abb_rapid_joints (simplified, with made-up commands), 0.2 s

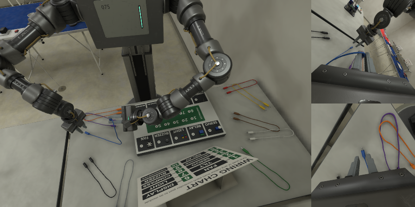R joints 81 42 -111 106 -65 -14 89, 454 -299 57, 0 0 -100, -89 45 0, 22. L joints 74 19 -109 87 -3 25 -82, 486 -97 189, -18 -94 -30, -85 -1 53, 10. Torso joints 796. Base. Camera 862 130 831, -57 -2 -82, 5 100 -6
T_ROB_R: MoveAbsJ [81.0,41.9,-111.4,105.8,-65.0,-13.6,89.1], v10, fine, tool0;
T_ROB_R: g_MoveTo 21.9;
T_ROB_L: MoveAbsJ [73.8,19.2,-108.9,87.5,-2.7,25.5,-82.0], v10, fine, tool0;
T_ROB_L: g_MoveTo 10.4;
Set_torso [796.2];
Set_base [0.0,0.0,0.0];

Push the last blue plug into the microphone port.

T_ROB_R: MoveAbsJ [78.2,43.9,-112.1,104.3,-62.2,-15.4,85.5], v150, fine, tool0;
T_ROB_L: g_MoveTo 0.0;
Set_base [-0.1,0.0,0.0];
